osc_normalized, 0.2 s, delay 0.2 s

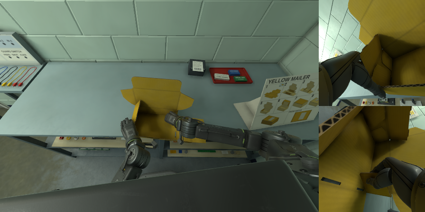R 427 -118 833, 44 -27 -86, 56 83 3, 0, tips 13 33 104, 18 43 106, 5 42 104, -10 40 101, -23 40 92. L 375 99 889, 43 17 -89, -85 -25 -46, 81, tips 12 11 103, 17 -82 106, 4 -90 105, -11 -90 102, -24 -88 86. Base. Head -7 56. Camera 119 -8 1459, 55 -7 -83, -12 -99 0

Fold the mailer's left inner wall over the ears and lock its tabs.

[0.000, 0.000, 0.000, 0.000, 0.000, 0.000, 1.00, 0.000, 0.000, 0.000, 0.000, 0.000, 0.000, 0.000, 0.000, 0.000, 0.000, 0.000, 0.000, 0.000, 0.000, 0.000, 0.000, 0.000, 0.000, 0.000, 0.000, 0.000, -1.00, 0.000, 0.000, 0.000, 0.000, 0.000, 0.000, 0.000, 0.000, 0.000, 0.000, 0.000, 0.000, 0.000, 0.000, 0.000, 0.000, 0.000, 0.000, 0.000, 0.000]
